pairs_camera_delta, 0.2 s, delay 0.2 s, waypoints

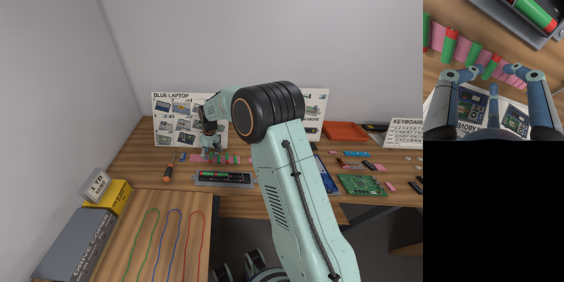R -10 66 784, 0 71 70, -100 -5 5, 40, tips 0 -28 146, 24 14 147, -24 14 147. Base. Camera 637, 0 -72 -70

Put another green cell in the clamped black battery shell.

position x=+1 y=+13 z=+13 rotation rx=+0.0 ry=+0.1 rz=+0.1 grip=-1 thumb thumb_x=+0 thumb_y=+1 thumb_z=+0 index index_x=+0 index_y=+0 index_z=+0 middle middle_x=+0 middle_y=+0 middle_z=+0
